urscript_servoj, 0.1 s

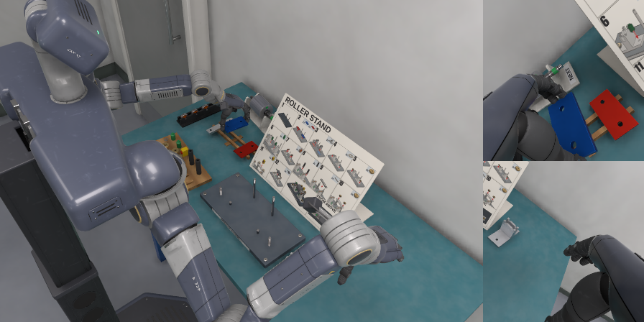R joints 89 62 -36 96 69 -104 -17, 363 -518 368, 0 0 -100, 100 0 0, 96, tips 15 -12 123, 21 106 124, 4 106 125, -13 107 122, -28 104 102. L joints 50 51 -80 81 35 -57 25, 590 223 121, 1 0 -100, -99 10 -1, 84, tips 15 3 124, 24 -95 125, 6 -96 125, -11 -42 56, -22 -42 51. Torso joints 735. Base. Camera -109 -733 1130, 42 56 -71, 79 -61 0
servoj([1.5607, 1.0863, -0.6338, 1.6737, 1.1965, -1.8218, -0.2902]) # right
rq_move(0) # right
set_thumb([0.015, -0.012, 0.123]) # right
set_index([0.021, 0.106, 0.124]) # right
set_middle([0.004, 0.106, 0.125]) # right
set_ring([-0.013, 0.107, 0.122]) # right
set_little([-0.028, 0.104, 0.102]) # right
servoj([0.8684, 0.8952, -1.3988, 1.4123, 0.6154, -0.9981, 0.4401]) # left
rq_move(32) # left
set_thumb([0.015, 0.003, 0.124]) # left
set_index([0.024, -0.095, 0.125]) # left
set_middle([0.006, -0.096, 0.125]) # left
set_ring([-0.011, -0.042, 0.056]) # left
set_little([-0.022, -0.042, 0.051]) # left
set_torso([0.735])
set_base([0.000, 0.000, 0.0000])

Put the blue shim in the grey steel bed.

servoj([1.5610, 1.0840, -0.6352, 1.6741, 1.1949, -1.8202, -0.2914]) # right
servoj([0.8551, 0.9128, -1.4216, 1.5067, 0.6867, -1.0335, 0.3718]) # left
rq_move(72) # left
set_thumb([0.016, -0.017, 0.125]) # left
set_index([0.024, -0.083, 0.126]) # left
set_middle([0.005, -0.087, 0.125]) # left
set_ring([-0.010, -0.042, 0.056]) # left
set_little([-0.022, -0.041, 0.051]) # left
set_base([0.000, 0.000, 0.0001])
